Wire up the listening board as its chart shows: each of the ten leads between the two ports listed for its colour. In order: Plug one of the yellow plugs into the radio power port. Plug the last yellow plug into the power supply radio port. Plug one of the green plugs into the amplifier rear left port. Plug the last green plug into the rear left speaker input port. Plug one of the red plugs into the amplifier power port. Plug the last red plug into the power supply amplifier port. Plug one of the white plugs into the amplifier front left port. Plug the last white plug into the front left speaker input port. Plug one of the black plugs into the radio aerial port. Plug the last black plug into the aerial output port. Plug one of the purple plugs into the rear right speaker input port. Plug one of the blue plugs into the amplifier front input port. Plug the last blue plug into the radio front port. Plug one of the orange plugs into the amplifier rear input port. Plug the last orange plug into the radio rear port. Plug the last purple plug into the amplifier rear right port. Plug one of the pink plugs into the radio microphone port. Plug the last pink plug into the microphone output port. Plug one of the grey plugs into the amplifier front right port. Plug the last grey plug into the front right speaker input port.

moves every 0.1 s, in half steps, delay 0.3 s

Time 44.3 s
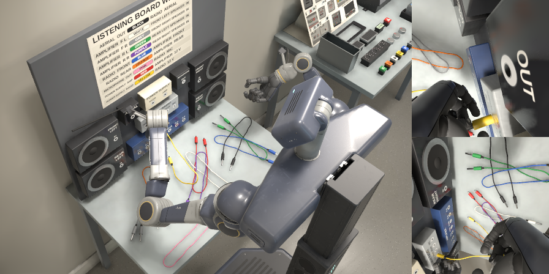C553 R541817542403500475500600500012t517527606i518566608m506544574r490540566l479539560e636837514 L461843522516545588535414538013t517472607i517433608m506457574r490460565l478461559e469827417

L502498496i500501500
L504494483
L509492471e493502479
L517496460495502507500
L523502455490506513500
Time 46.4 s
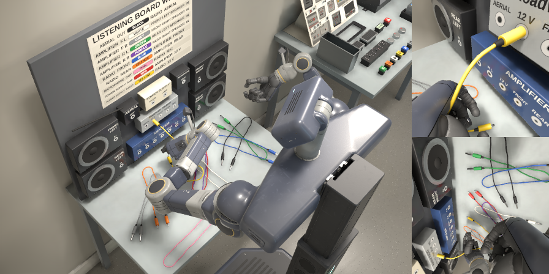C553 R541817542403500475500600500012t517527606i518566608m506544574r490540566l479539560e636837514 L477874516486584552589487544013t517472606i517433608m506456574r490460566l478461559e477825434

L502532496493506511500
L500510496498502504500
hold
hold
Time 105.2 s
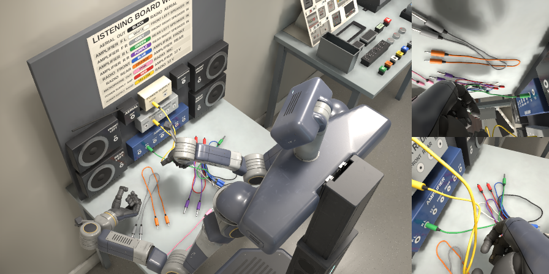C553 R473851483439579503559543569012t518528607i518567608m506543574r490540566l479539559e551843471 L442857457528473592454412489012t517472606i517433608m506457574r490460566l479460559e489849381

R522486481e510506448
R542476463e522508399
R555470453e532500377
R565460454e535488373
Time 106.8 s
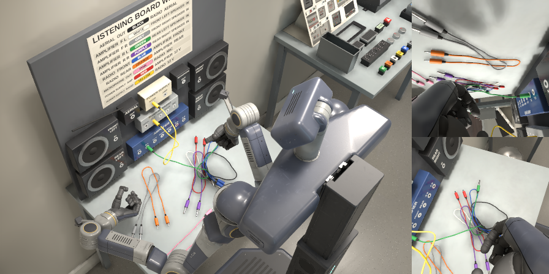C553 R511822486426566486547566559012t518528607i518567608m506543574r490540566l479539559e557819419 L442857457528473592454412488012t517472606i517433608m506457574r490460566l479460559e489849381

R547526589476500519500e412374641 Le498498498
R543532590476500519500e434390671
R539538588478498521500e465408692
R535540588478498521500e496426698
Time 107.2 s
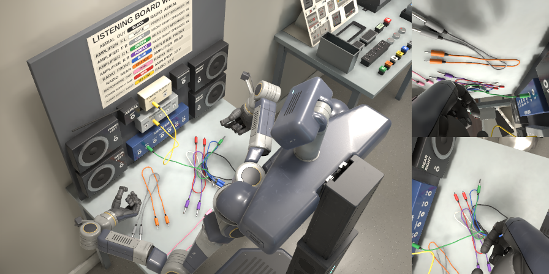C553 R522824504418550473535582545012t518528607i518567608m506543574r490540566l479539559e537791432 L442857456528473592454412488012t517472606i517433608m506457574r490460566l479460559e489848381

R533542589476498519500e519460691
R533546587476498519500e537486677
R530546585478498519500e549510655
R528544581478498517500e561516636
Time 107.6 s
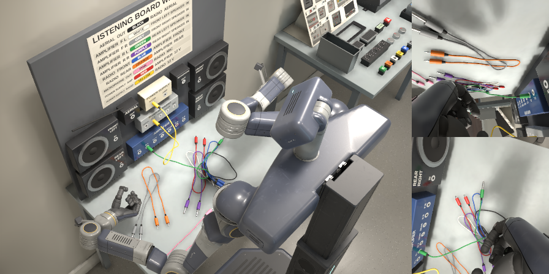C553 R530832524412530465520594529012t518528607i518567608m506543574r490540566l479539559e528770473 L442857457528473592454412489012t517472606i517433608m506457574r490460566l479460559e489849380

R524536564482500514500e557516602
R514518533
R505504507
hold
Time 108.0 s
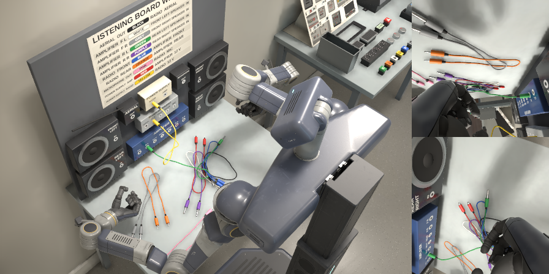C553 R536842544409508458504599510012t518528607i518567608m506543574r490540566l479539559e541772514 L442857457528473592454412489012t517472606i517433608m506457574r490460566l479460559e489849380

hold
R502498500500500500500
L504498502
L523498509499504512500
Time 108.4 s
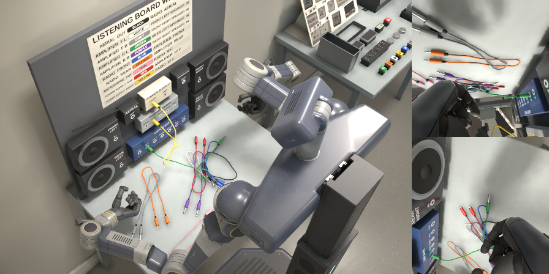C553 R537843546409505459502600508012t518528607i518567608m506543574r490540566l479539559e542772515 L442857457528473592454412488012t517472606i517433608m506457574r490460566l479460559e489849380

L549498518499510526500
L561498523500514534500
L565498524502516536500
L563500525502514534500
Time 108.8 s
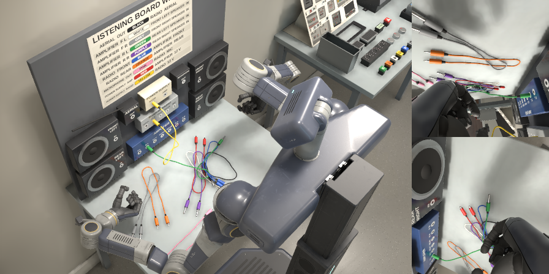C553 R537843546409506459503600508012t518528607i518567608m506543574r490540566l479539559e542772515 L443857457530475592457410489012t517472606i517433608m506457574r490460566l479460559e490850380

L561500525500514534500
L561498523500514536500
L563498525502514536500
L563500525502514534500
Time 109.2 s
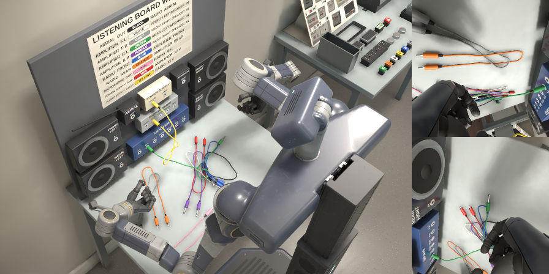C553 R537843546409506459503600508012t518528607i518567608m506543574r490540566l479539559e542772515 L457857463545484588481402492012t517472606i517433608m506457574r490460566l479460559e498854381

L563500525500516534500e529508505
L560500527500514536500e527506503
L558502529500514536500
L558504531500514534500
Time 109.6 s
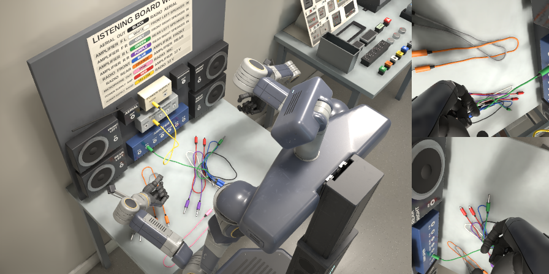C553 R537843546409506459503600508012t518528607i518567608m506543574r490540566l479539559e542772515 L471858468557497582507401492012t517472606i517433608m506457574r490460566l479460559e506858383

L558506533502514534500
L555508538502514534500
L553510540500514534500
L549512540500514534500
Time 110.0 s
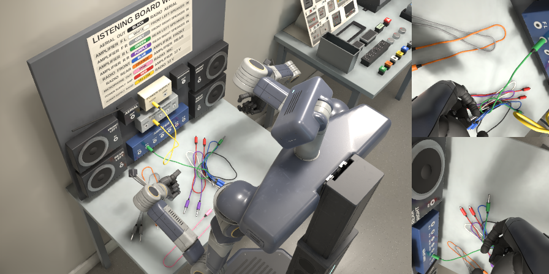C553 R537843546409506459503600508012t518528607i518567608m506543574r490540566l479539559e542772515 L486859476565516575535407490012t517472606i517433608m506457574r490460566l479460559e515860386

L545512543502514536500
L544514545502514536500
L542518547500514534500e474496505
L538520550500512534500e459494507
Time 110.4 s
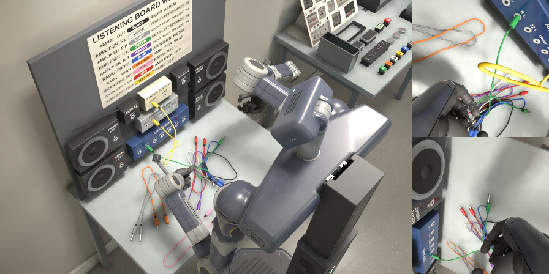C553 R537843547409505459503600508012t518528607i518567608m506543574r490540566l479539559e542772515 L495862483566531568554417485012t517472606i517433608m506457574r490460566l479460559e517861387

L534520550502512536500
L532520551502514536500
L529522553500514534500
L527524553500512534500
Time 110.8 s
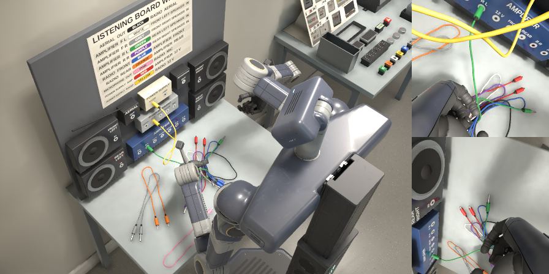C553 R537843547409505459503600508012t518528607i518567608m506543574r490540566l479539559e542772515 L504867494563548561572435478012t517472606i517433608m506457574r490460566l479460559e513860389

L525524553502512534500
L525524553502514534500e460480551
L525524553502514536500e464476557
L525526553502512536500e475478561
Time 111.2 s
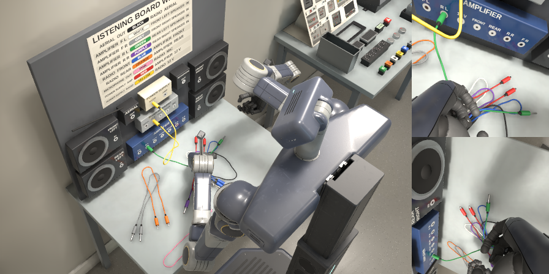C553 R537843547409506459503600508012t518528607i518567608m506543574r490540566l479539559e542772515 L510872506554564555584456469012t517472606i517433608m506457574r490460566l479460559e502857396

L525526553502512534500e484478564
L525526553502514534500
L522528552502514536500
L522534548502512532500
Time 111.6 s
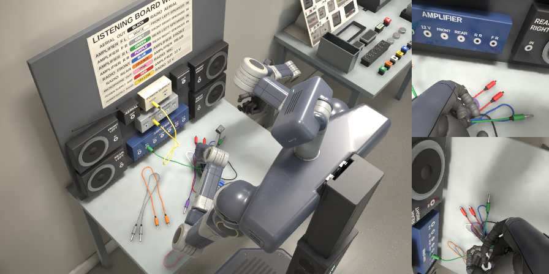C553 R537843547409506459503600508012t518528607i518567608m506543574r490540566l479539559e542772515 L515879518541576550589480459012t517472606i517433608m506457574r490460566l479460559e495853408

L519538542501508526500
L511526525500504516500
L503510508501502506500
hold
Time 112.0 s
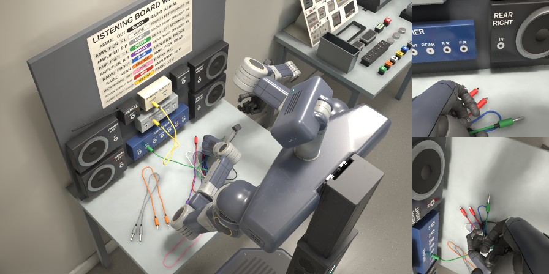C553 R537843547409505459503600508012t518528607i518567608m506543574r490540566l479539559e542772515 L520886530525584548586503449012t517472606i517433608m506457574r490460566l479460559e495848421

hold
hold
hold
L500500496
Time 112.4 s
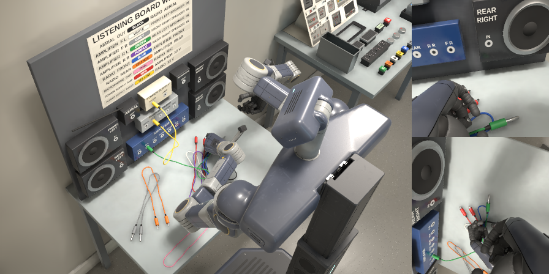C553 R537843547409505459503600508012t518528607i518567608m506543574r490540566l479539559e542772515 L521889534520586547585509447012t517472606i517433608m506457574r490460566l479460559e496847426

hold
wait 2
L503514522486496500500
L505530542474492499500
L508532537478492499500
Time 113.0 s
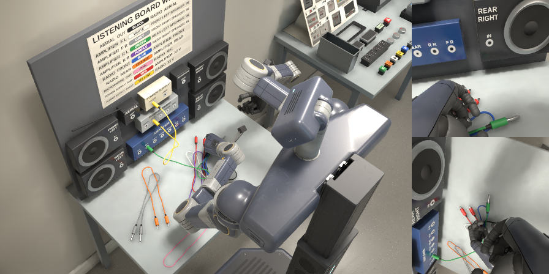C553 R537843547409505459503600508012t518528607i518567608m506543574r490540566l479539559e542772515 L521889533520586547585509448012t517472606i517433608m506457574r490460566l479460559e496847425

L504530518486494500500
L500524504e511488523
L500518498498500500500
hold
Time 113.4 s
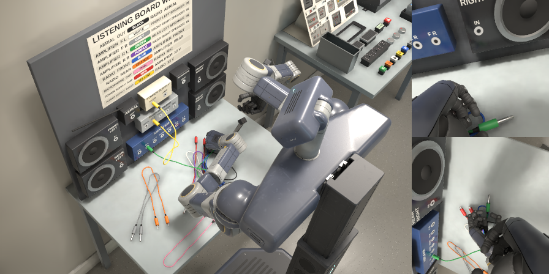C553 R537843547409505459503600507012t518528607i518567608m506543574r490540566l479539559e542772515 L522896540519592535587501451012t517472606i517433608m506456574r490460566l479460559e500842437

L500502498
hold
hold
hold
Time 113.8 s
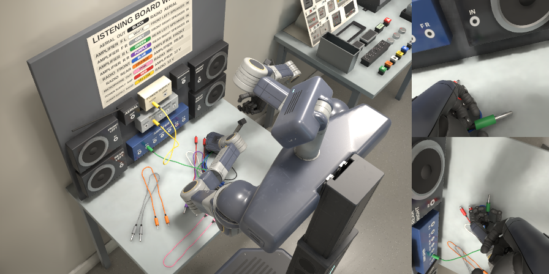C553 R537843547409505459503600508012t518528607i518567608m506543574r490540566l479539559e542772515 L522899540519592533587500451012t517472606i517433608m506456574r490460566l479460559e502840440

hold
hold
hold
hold
Lt501496501i501505500
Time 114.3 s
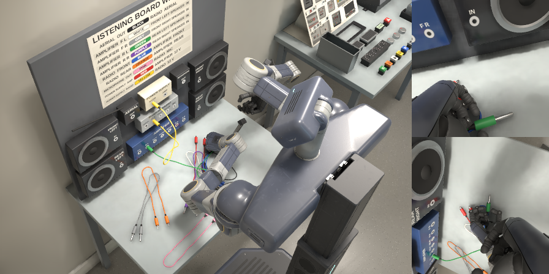C553 R537843547409505459502600508012t518528607i518567608m506543574r490540566l479539559e542772515 L522900540519592533587500451012t517472606i517433608m506456574r490460566l479460559e502840440

hold
Lt500496500i500505500
Li501505500
Li501505500
Lt500499500i501505500
Li500501499
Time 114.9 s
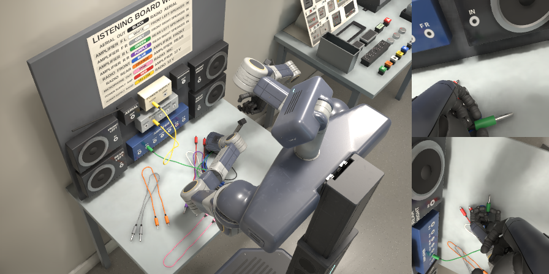C553 R537843547409505459502600508012t518528607i518567608m506543574r490540566l479539559e542772515 L522900540519592533587500451004t518467606i518439608m506457574r490460566l479460559e502840440

Lt501494497i501507496m500500499r500500499l500500499
Lt501487493i502513492m500500497r500500497l500500497
Lt502483490i503517489
Li502516490m500500497r500500497l501500498
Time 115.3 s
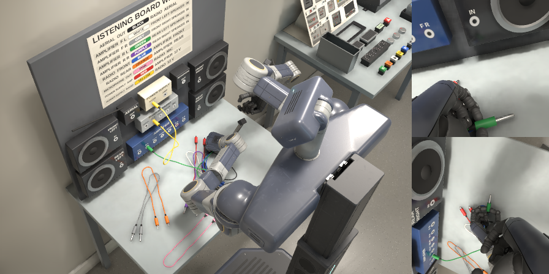C553 R537843547409505459502600508012t518528607i518567608m506543574r490540566l479539559e542772515 L522900540519592533587500451003t517467607i519442608m506456574r490460566l479460559e502840440

Lt502483490m500500497r500500497l501499498
Lt502485492i502515491m500500497l501499498
Lt502489494i502512493m500500497r500500497l500500498
Lm500500497l500500498
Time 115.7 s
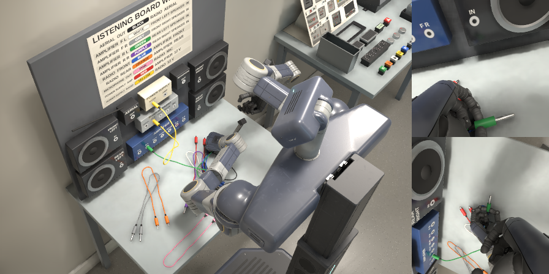C553 R537843547409505459502600508012t518528607i518567608m506543574r490540566l479539559e542772515 L522900540519592533587500451000t517465606i519444607m506456570r490460562l479460556e502840440

L500488496m500500497r500499497l500500498
L500472496t502490494i497510494m500500497l500499498
L499456490t503492496i496507496m500500497r500499498l500499498
L497442478m500499498r500499498
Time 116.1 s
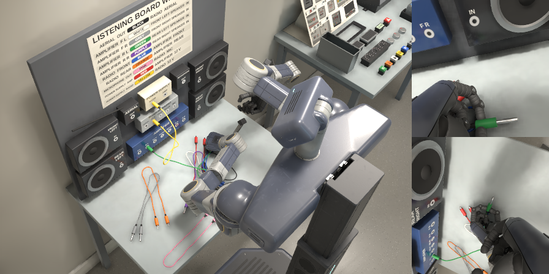C553 R537843547409505459502600508012t518528607i518567608m506543574r490540566l479539559e542772515 L522899540519592533587500451000t516466606i524445607m507456566r490460559l479460553e501840440

L497430460t502491495l500499499
L495424442t501489494i502510494r499499499e466506468
L496424430t501488493i502511493r499498499
L495426426t502486492i503513492
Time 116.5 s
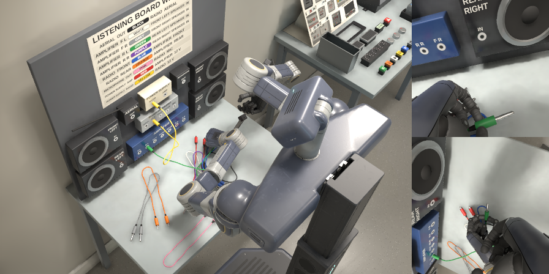C553 R537843547409505459502600508012t518528607i518567608m506543574r490540566l479539559e542772515 L521889537519592534587500451001t518466606i519444608m507456563r490459556l478459551e499841438

L495444442t502484491i502515490r500499500
L498474470t503483490i500516490
L501494492
hold
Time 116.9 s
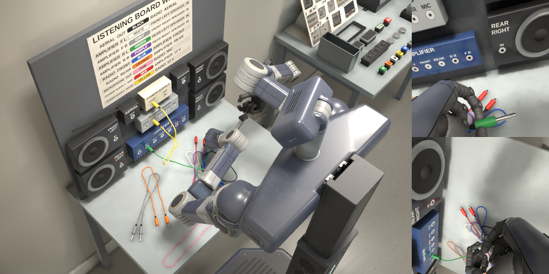C553 R537843547409505459502600508012t518528607i518567608m506543574r490540566l479539559e542772515 L520873523519592534587500451001t517465606i520444608m507455563r490457556l478458551e492843429

hold
hold
hold
L494496470500496500500
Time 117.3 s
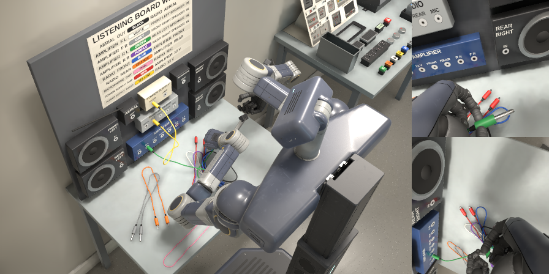C553 R537843547409505459503600508012t518528607i518567608m506543574r490540566l479539559e542772515 L520871521519592533587500451001t518465606i519444608m507455563r490457556l478458551e492844427

L489492441500494500500e493518457
L484490419500492500500e493524440
L481492410500490500500e502528429
L481494408500490500500e509530420
L481494408500490500500e514528416
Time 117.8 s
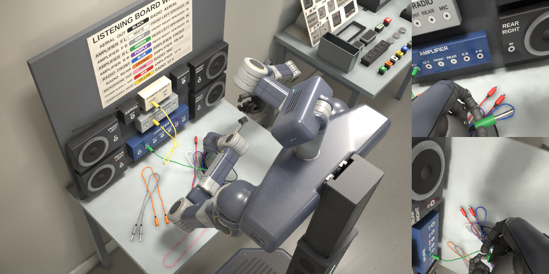C553 R537843547409505459502600508012t518528607i518567608m506543574r490540566l479539559e542772515 L519870515518592534588500453001t518465606i519444608m507455563r490457556l478458551e491846423

L481496406498490500500e518524413
L481498408498490500500e512512416
L482498418500490502500e495498426
L484500431500492502500
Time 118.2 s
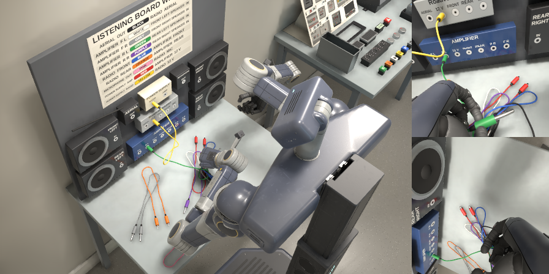C553 R537843547409505459502600508012t518528607i518567608m506543574r490540566l479539559e542772515 L515869496516592536592500460001t518465606i519444608m507455563r490457556l478458551e493852405

L491500459498496500500
hold
hold
hold
